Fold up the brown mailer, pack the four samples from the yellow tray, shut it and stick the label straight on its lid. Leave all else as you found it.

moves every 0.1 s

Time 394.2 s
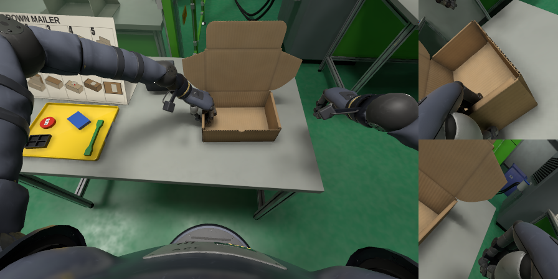C558 R587615345504598519497481598000t514545623i520552625m504550625r487551621l472553609e638570251 L496641360500600500400500500005t515460622i521440625m504440624r488440622l475440609e421547324

R517499493505487503500 Ll498499500
R512500495504489503500
R508500497503492503500
R504500499
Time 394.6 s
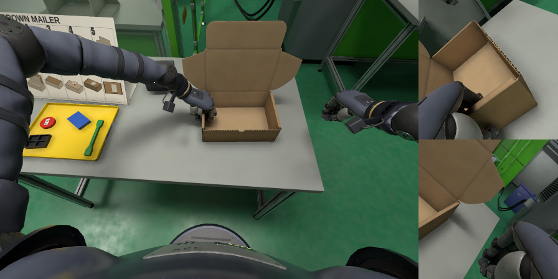C558 R592614343497597524484475596000t514545623i520552625m504550625r487551621l472553609e641559242 L496641360500600500400500500005t515460622i521440625m504440624r488440622l473439609e421547324

R501500500500498500500
R500500500500499500500
hold
hold
L500500500
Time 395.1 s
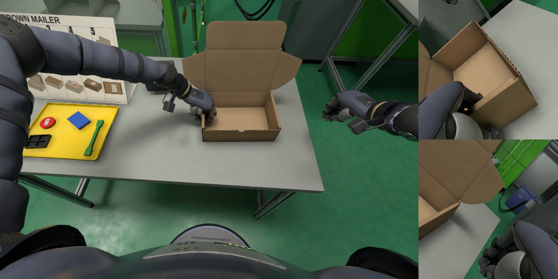C558 R592614342497597525483475595000t514545623i520552625m504550625r487551621l472553609e641558241 L496641360500600500400500500005t515460622i521440625m504440624r488440622l473439609e421547324

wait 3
Lt501493498i499504499m500502500
Lt500497499i500502500m500501500
Lt500501500i500499500m500499500r500499500
Lt500502500i500498500m500498500r500498500l500498500
Lt500503500i500497500m500497500r500496500l500496500
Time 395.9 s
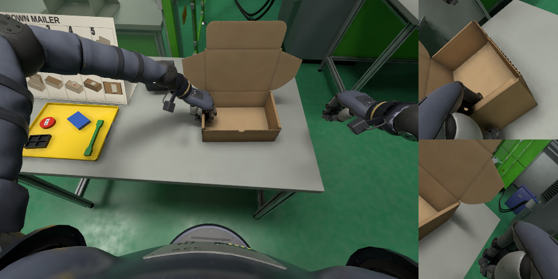C558 R592614342497597524483475595000t514545623i520552625m504550625r487551621l472553609e641558241 L496641359500600500400500500009t515462623i521438625m504438625r488438622l473438609e421547324

Lt500504500i500496500m500496500r500495500l500495500
Lt500507501i500495500m500495500r500494500l500493500
Lt500508501
Lt500507501
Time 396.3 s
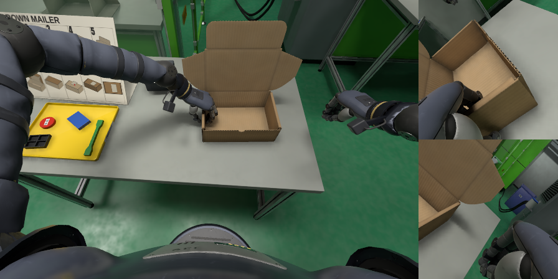C558 R592614342496597524483475595000t514545623i520552625m504550625r487551621l472553609e641558241 L496641359500600500400500500022t515470623i521433625m504433625r488432622l473431609e421547324

Lt500505501
Lr499500500
L500493500
L499484500
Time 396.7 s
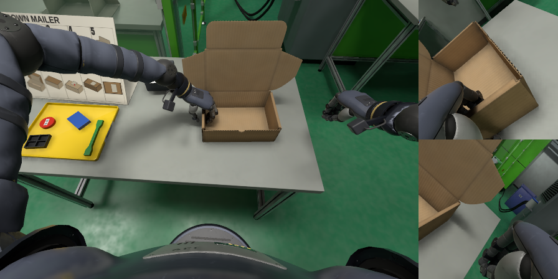C558 R592614342496597524483475595000t514545623i520552625m504550625r487551621l472553609e641558241 L496640359500600500400500500026t515473624i521433625m504433625r487432622l473430609e421546323

L499470500
L500459500t500502500i500498500m500498500r500498500l500498500
L496457500500497500500
L489463499500494499500t500503500i500497500m500497500r500497500l500497500
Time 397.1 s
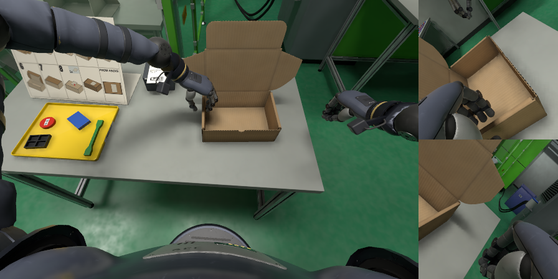C558 R592614342496597524483475595000t514545623i520552625m504550625r487551621l472553609e641558241 L495622360500600500400500497029t515475624i521431625m504431625r487430622l473429609e418535321

L474473498499492499500t500504500i500497500m500497500r500497500l500497500
R499500500 L460484498499491498500e459496479
L453491497500491498500t500504500i500496500m500496500r500497500l500496500e450511475
L451494497500491498500e451516472
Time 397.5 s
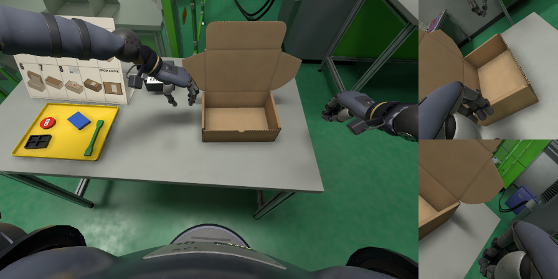C558 R592614342496597524483475595000t514545623i520552625m504550625r487551621l472553609e641558241 L478615359503600500401503484037t515479624i521427625m504427625r487427622l473425609e402532312

L452496497500491499500t500504500i500496500m500496500r500496500l500496500e458514471
L454498498500492499500e463515470
L454500499500491499500t500505500i500495500m500495500r500495500l500495500
L452501500500490500500t500502500i500498500m500498500r500498500l500498500e471514470
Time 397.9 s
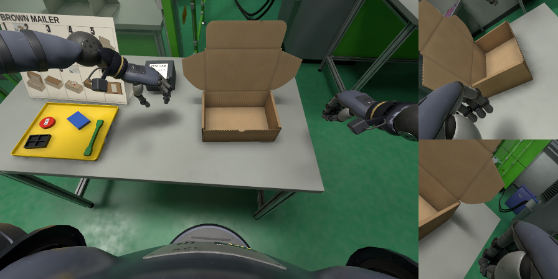C558 R592614342496597524483475595000t514545623i520552625m504550625r487551621l472553609e641558241 L457614358505600501405505470045t515483624i521423625m504423625r487422622l472420609e385538298

L452501501500489501500t500505500i500495500m500495500r500495500l500495500
L452502502499489501500t500502500i500498500m500498500r500498500l500498500
L453502502499489500500t500506500i500494500m500494500r500494500l500496500e482511474
L454503502500489500500t500502500i500498500m500498500r500498500l500498500
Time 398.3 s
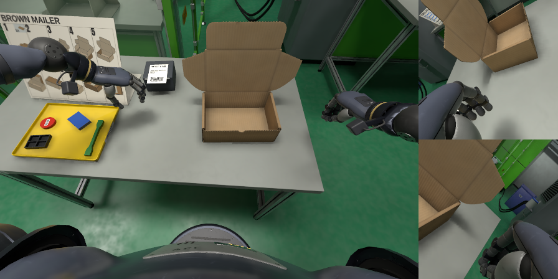C558 R592615342496597524483475595000t514545623i520552625m504550625r487551621l472553609e641558241 L439615359504600501410504456052t514486624i521420625m504419625r487419622l472417609e375544286

L453505501500489501500t501506500i500494500m500494500r500494500l500494500
L452505501500489501500t501502500i500498500m500499500r500498500l500498500
L452505502500489501500t500507500i500494500m500494500r500494500l501497500
L452506504500489501500t500502500i500499500m500499500r500499500l500499500
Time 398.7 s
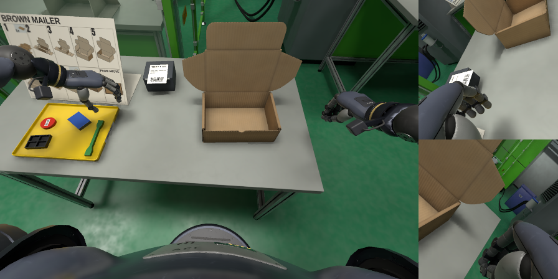C558 R592615342496597524483475595000t514545623i520552625m504550625r487551621l472553609e641559241 L415618360503600502420504440064t515492624i521414625m504414625r487413622l473412609e370547276

L453508504499489501500t500507500i500494500m500493500r501494500l500496499
L453509504499489501500l500495498
L454511504499490501500m500496500
L455514504499492501500r500498500
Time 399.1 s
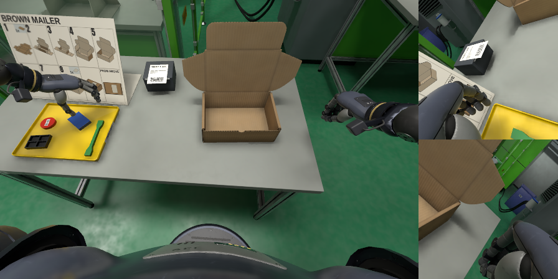C558 R592615342496597524483475595000t514545623i520552625m504550625r487551621l472553609e641559241 L395623361502600501430502428074t515497624i521409625m504409625r488409622l473407608e368550271

L456516504499493501500l500500501
L458519504499493502500
L466518504499494502500l500500501
L476514503500496501500
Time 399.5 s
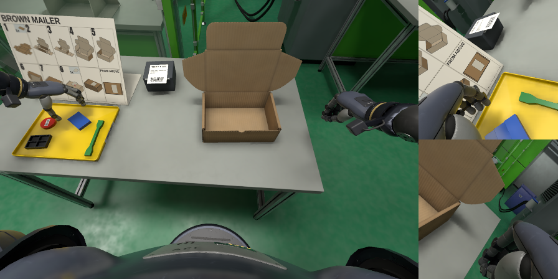C558 R592615342497597524483475595000t514545623i520552625m504550625r487551621l472553609e641559241 L379629363501600499437500422074t515498624i521409625m504409625r488408622l473408608e369552273

L487507502500497501500
L495502500l500499500
L500500500
hold
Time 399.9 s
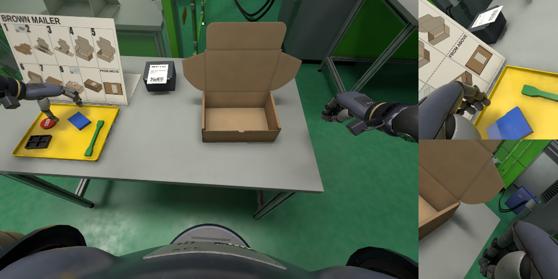C558 R592615342497597524483475595000t514545623i520552625m504550625r487551621l472553609e641559241 L375631363500600499439499421074t515498624i521409625m504409625r488408622l472406608e369553274

hold
hold
L500499499
L500498498
hold
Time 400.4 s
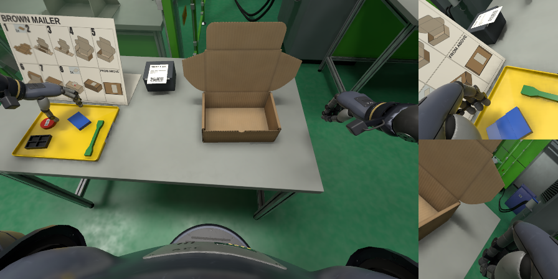C558 R592615342497597524483475595000t514545623i520552625m504550625r487551621l472553609e641559241 L376631363500600499439499421074t515498624i521409625m504409625r488408622l473407608e369553274

hold
L500500500
hold
L501503500t500497500i500501500m500501500r500502500l500501501
L505514500t500493500i500504500m500502500
L508524501t500498500i500501500m500501500
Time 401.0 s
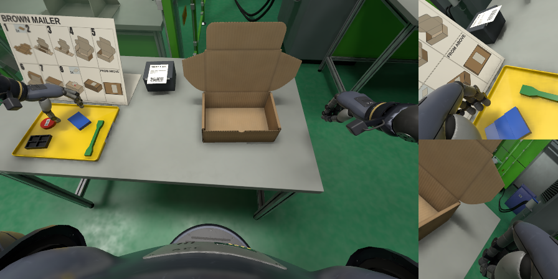C558 R592615342496597524483475595000t514545623i520552625m504550625r487551621l472553609e641559241 L377634363500600499439499421071t515495624i521410625m504410625r488409622l473408608e369553275

L505528501500501499500m500501500
L501524501i500499500
L500514500501500500500
Lt500501500
